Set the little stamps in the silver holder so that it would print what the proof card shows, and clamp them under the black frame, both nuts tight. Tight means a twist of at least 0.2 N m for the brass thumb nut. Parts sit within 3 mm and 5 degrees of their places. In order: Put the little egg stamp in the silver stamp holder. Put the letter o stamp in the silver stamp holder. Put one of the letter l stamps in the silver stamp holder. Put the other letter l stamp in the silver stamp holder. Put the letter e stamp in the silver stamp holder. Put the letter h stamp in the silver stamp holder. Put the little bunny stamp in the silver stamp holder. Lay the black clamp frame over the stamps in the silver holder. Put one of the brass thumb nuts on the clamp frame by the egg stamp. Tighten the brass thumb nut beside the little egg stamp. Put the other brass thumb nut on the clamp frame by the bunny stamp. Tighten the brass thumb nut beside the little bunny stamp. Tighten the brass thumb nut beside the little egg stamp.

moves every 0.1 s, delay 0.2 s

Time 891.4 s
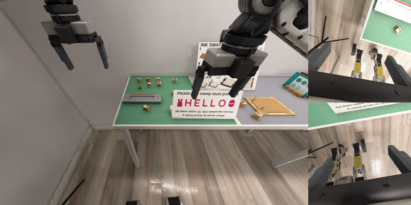C544 R546555308500600500600500507110e607532288 L444545335500600500600500507110e401509280 E496544

hold
E503509
E508531
E514553
E516561
E513547
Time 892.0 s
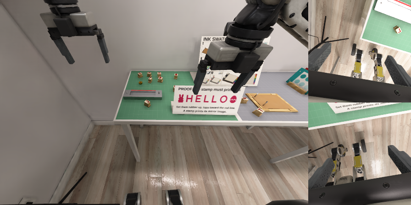C546 R547554308500600500600500506110e608531287 L445544336500600500600500506110e401508282 E497550

hold
hold
hold
hold
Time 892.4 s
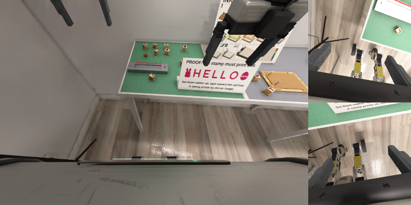C558 R549548310500600500600500500110e609525286 L449537343500600500600500501110e402502291 E500559

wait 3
B500500495
B501500485
B503500473
R501500500 B504500461
